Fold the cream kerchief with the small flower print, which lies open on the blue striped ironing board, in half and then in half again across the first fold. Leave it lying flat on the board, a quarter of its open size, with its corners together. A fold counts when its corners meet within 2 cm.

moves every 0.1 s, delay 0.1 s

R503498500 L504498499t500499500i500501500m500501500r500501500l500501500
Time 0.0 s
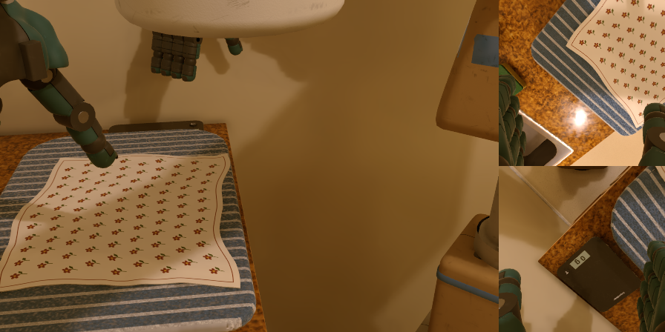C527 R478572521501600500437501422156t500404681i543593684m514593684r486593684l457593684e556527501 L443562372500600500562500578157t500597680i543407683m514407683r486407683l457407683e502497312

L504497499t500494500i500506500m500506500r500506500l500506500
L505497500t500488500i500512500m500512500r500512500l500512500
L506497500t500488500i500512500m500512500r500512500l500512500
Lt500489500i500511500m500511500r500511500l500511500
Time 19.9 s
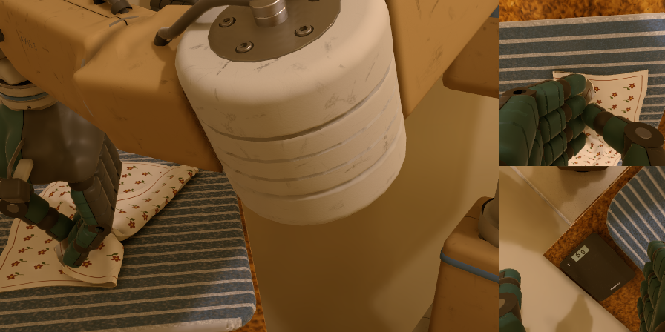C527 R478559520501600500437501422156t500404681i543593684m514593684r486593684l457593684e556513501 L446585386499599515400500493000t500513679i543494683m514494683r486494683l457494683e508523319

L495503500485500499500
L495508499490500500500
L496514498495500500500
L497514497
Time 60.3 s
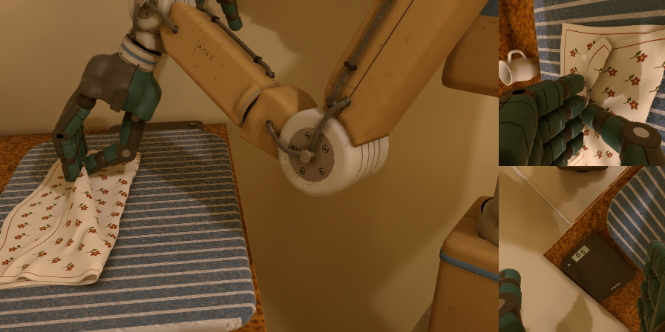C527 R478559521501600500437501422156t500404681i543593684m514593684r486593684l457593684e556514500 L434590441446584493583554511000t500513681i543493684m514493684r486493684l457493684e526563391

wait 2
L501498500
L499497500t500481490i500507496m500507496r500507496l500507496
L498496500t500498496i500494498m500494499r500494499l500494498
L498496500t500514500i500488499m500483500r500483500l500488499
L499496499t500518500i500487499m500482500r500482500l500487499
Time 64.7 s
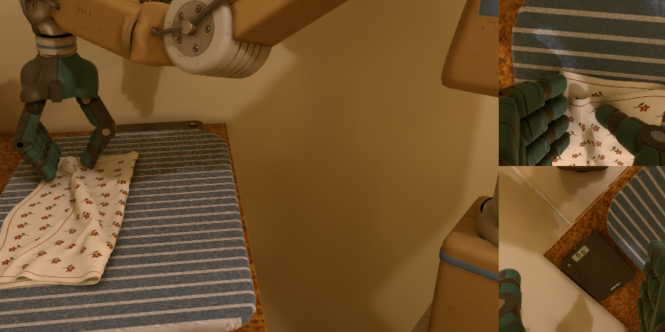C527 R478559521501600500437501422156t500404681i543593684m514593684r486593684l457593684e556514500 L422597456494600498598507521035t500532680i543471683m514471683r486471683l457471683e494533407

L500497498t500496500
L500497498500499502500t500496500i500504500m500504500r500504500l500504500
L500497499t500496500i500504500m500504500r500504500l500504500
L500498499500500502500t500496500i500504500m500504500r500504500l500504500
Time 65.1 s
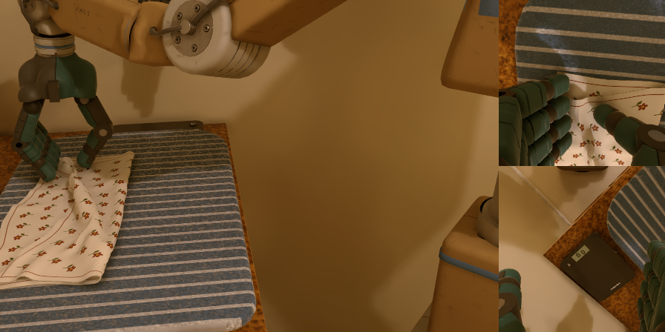C527 R478559521501600500437501422156t500404681i543593684m514593684r486593684l457593684e556514500 L421597456492600498597508522027t500528680i543475683m514475683r486475683l457475683e494534407

L500499499t500496500i500504500m500504500r500504500l500504500
L503500499t500496500i500504500m500504500r500504500l500504500
L505500500t500496500i500504500m500504500r500504500l500504500
L506500500i500504500m500504500r500504500l500504500
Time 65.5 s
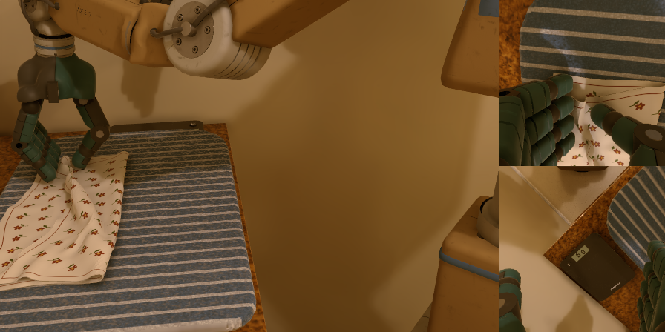C527 R478559521501600500437501422156t500404681i543593684m514593684r486593684l457593684e556514500 L421597456491600498597509522017t500523680i543480683m514480683r486480683l457480683e494534406

L506499500499500501500t500497500i500504500m500504500r500504500l500504500
L506499500499500502500t500497501i500504500m500504500r500504500l500504500
L506499500499500503500t500497501i500504500m500504500r500504500l500504500
L506499499500500503500t500497501i500504500m500504500r500504500l500504500
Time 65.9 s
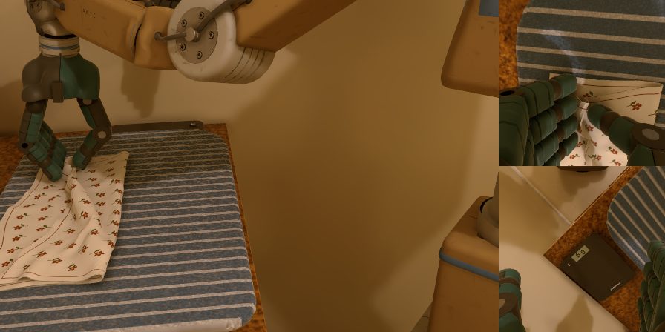C527 R478559521501600500437501422156t500404681i543593684m514593684r486593684l457593684e556514500 L422597456489599497597511521010t500520679i543484683m514484683r486484683l457484683e496536406

L505499500500500502500t500497500i500504500m500504500r500504500l500504500
Lt500496500i500504500m500504500r500504500l500504500
Li500504500m500504500r500504500l500504500
Lt500497500i500504500m500504500r500504500l500504500
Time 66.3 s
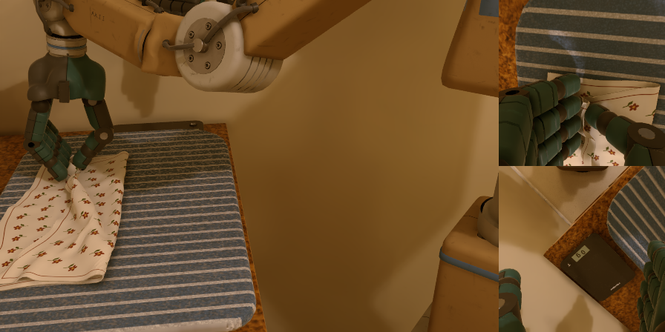C527 R478559521501600500437501422156t500404681i543593684m514593684r486593684l457593684e556514500 L423597456487599497597514521002t500516680i543489683m514489683r486489683l457489683e497538406

Lt500497501i500504500m500504500r500504500l500504500
L503499499t500497501i500504500m500504500r500504500l500504500
Lt500497501i500505500m500505500r500505500l500505500
Lt500499500i500501500m500501500r500501500l500501500
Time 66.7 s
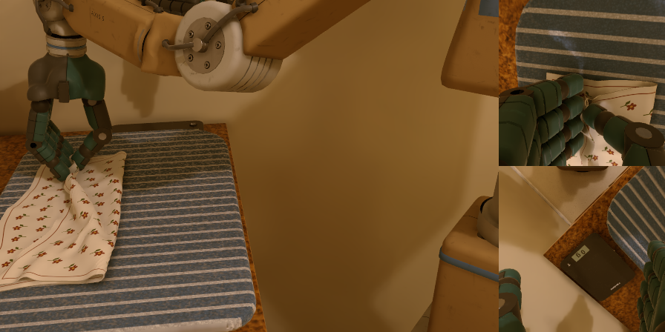C527 R478559521501600500437501422156t500404681i543593684m514593684r486593684l457593684e556514500 L423597456487599497597514521000t500514680i543492684m514492684r486492684l457492684e497538406

Lt500489496i500505498m500505498r500505498l500505498
Lt500480491i500510496m500510496r500510496l500510496
Lt500475487i500512494m500512494r500512494l500512494
hold
hold
Ll500511495
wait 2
L504494501499500504500
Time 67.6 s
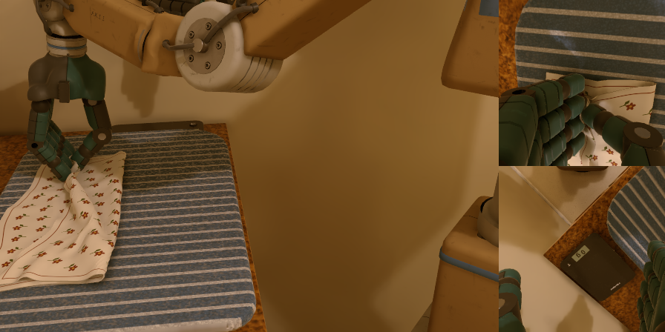C527 R478559521501600500437501422156t500404681i543593684m514593684r486593684l457593684e556514500 L423597456487599497597513521000t500513680i543493684m514493684r486493684l457493684e497538406

L505488504498501508500
L505485508498502510500
L505486510498502510500
L504490512498502510500
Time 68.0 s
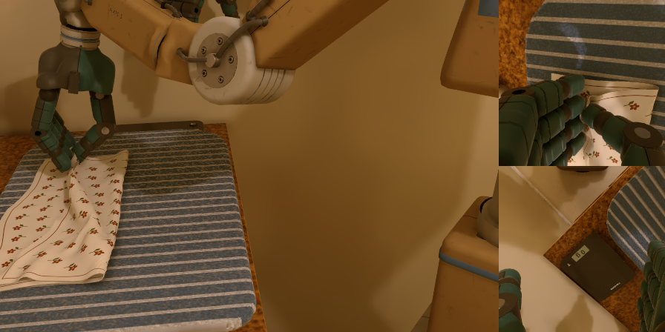C527 R478559521501600500437501422156t500404681i543593684m514593684r486593684l457593684e556514500 L424592459474596495595526519000t500513680i543493684m514493684r486493684l457493684e502543407

L503492513498503510500
L502493513498503511500
L502493512498503512500
L503495506498502513500
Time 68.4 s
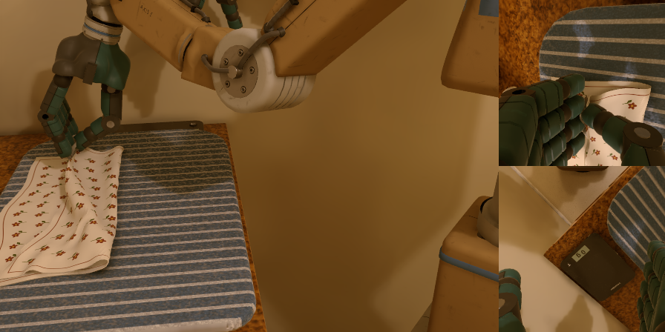C527 R478559521501600500437501422156t500404681i543593684m514593684r486593684l457593684e556514500 L423590465459591494590542514000t500513680i543493684m514493684r486493684l457493684e509547411

L503497499498500513500
L503498497499500509500
hold
hold
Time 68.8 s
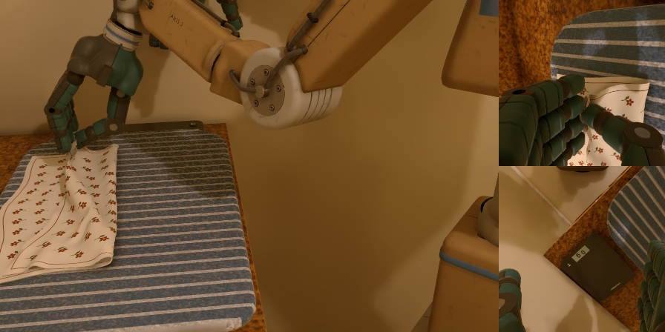C527 R478559521501600500437501422156t500404681i543593684m514593684r486593684l457593684e556514500 L424589464447585492584553512000t500513680i543493684m514493684r486493684l457493684e515551411

hold
hold
hold
hold
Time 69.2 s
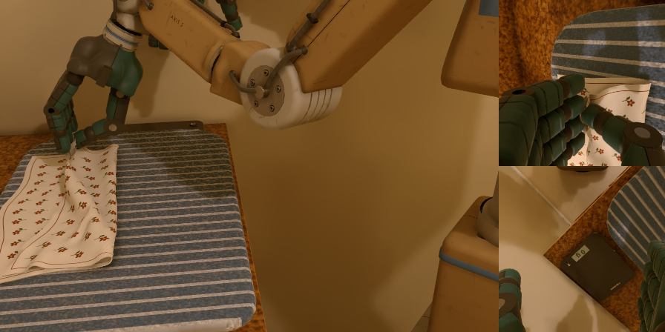C527 R478559521501600500437501422156t500404681i543593684m514593684r486593684l457593684e556514500 L423590465448585492584553512000t500513680i543493684m514493684r486493684l457493684e515551411

hold
hold
hold
L498502499500503499500
L494506497500506497500
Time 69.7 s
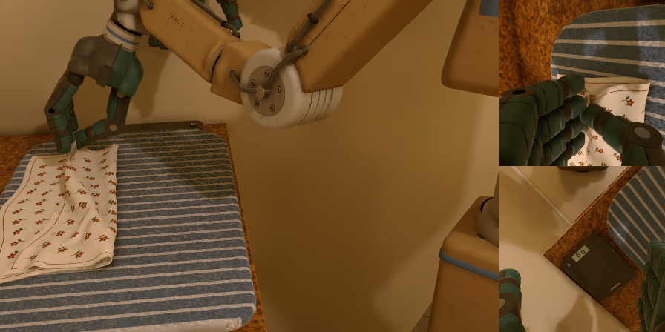C527 R478559521501600500437501422156t500404681i543593684m514593684r486593684l457593684e556514500 L423590465448585493585552511000t500513680i543493684m514493684r486493684l457493684e515551410

L493509496500507496500
L494508497501506496500
L496507498501505496500
L497505499500504496500
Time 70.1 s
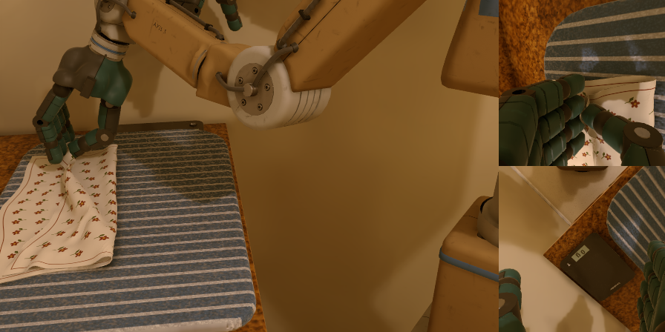C527 R478559521501600500437501422156t500404681i543593684m514593684r486593684l457593684e556514500 L420595463453588498588547504000t500513680i543493684m514493684r486493684l457493684e511550407

L499503499500503497500
L500500499
L502500499500501499500
hold
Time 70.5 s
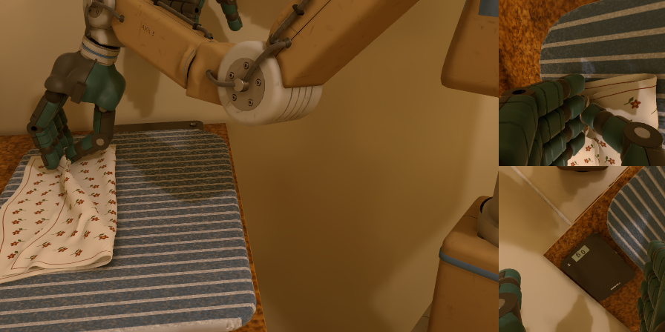C527 R478559521501600500437501422156t500404681i543593684m514593684r486593684l457593684e556514500 L419596463456590499590544501000t500513680i543493684m514493684r486493684l457493684e509548406

hold
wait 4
L501498500i500511495r500511495
L499497500t500482491i500506497m500506497r500506497l500506497
L499496500t500498497i500494499m500495499r500495499l500494499
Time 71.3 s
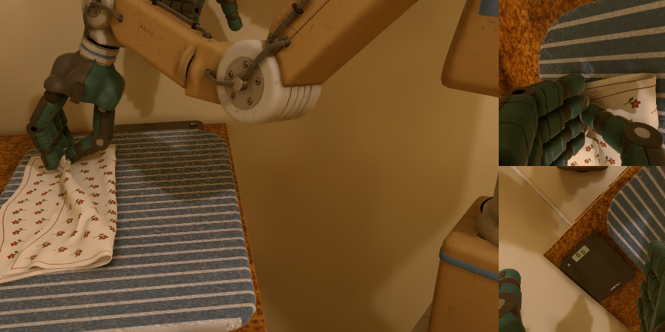C527 R478559521501600500437501422156t500404681i543593684m514593684r486593684l457593684e556514500 L418596463457590499590543501000t500513680i543493684m514493684r486493684l457493684e508548407

L499496500t500511500i500487500m500487500r500487500l500487500
L499496500t500515501i500486500m500486500r500486500l500486500
L499496500t500517501i500487500m500485500r500486500l500487500
L499496500t500510501m500492500r500492500
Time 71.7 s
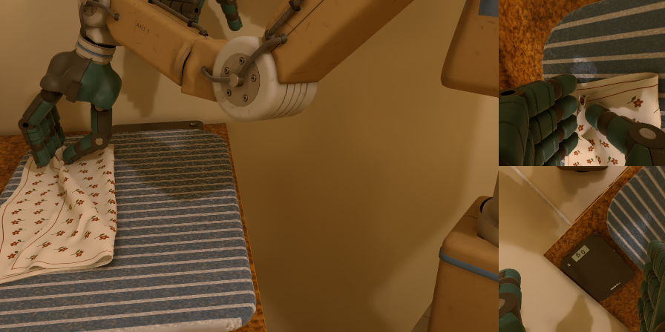C527 R478559521501600500437501422156t500404681i543593684m514593684r486593684l457593684e556514500 L417596463456590499590544501017t500522680i543479683m514479683r486479683l457479683e507547407

L499497499t500507500i500496500r500496500l500496500
Lt500505501
L500498500t500505501
hold
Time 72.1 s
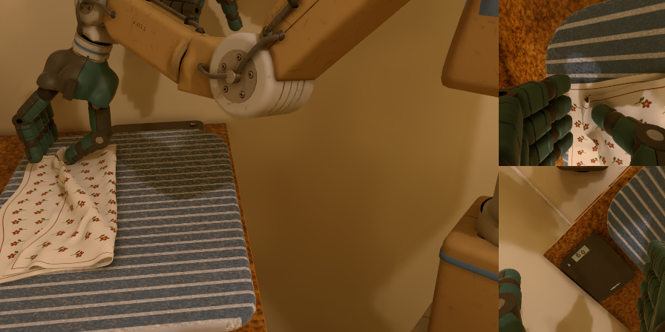C527 R478559521501600500437501422156t500404681i543593684m514593684r486593684l457593684e556514500 L416595463457590499590543501025t500527680i543476683m514476683r486476683l457476683e506546407

Lt500504501
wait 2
L501497499500501494500
L501496499500502488500
L501496499500502485500
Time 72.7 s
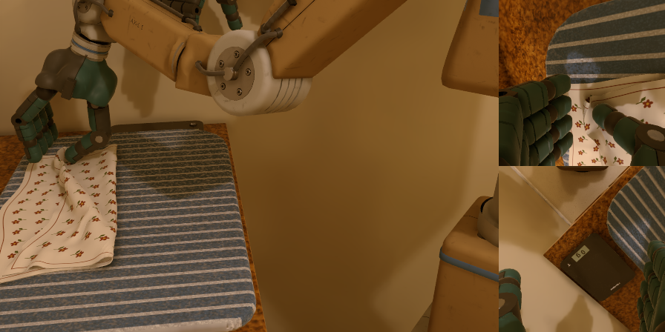C527 R478559521501600500437501422156t500404681i543593684m514593684r486593684l457593684e556514500 L416595463462593500593538500027t500529680i543476683m514476683r486476683l457476683e502542408

L503496500500503485500t500499500
L505496500499505485500t500498500
L508498499499506486500
L512499498500505489500
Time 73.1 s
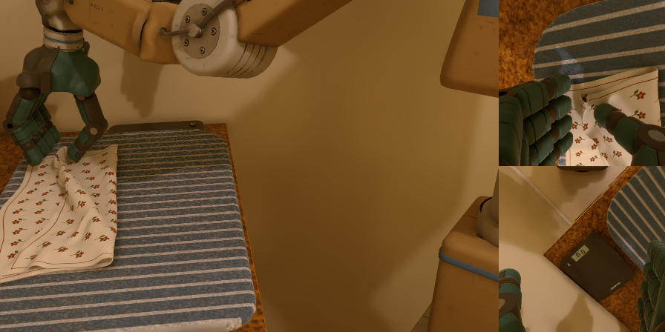C527 R478559521501600500437501422156t500404681i543593684m514593684r486593684l457593684e556514500 L417595463484599500599516494028t500529681i543476683m514476683r486476683l457476683e493530412

L515500497500505492500
L515502496499505494500
L514503496499505495500
L511503497500503496500
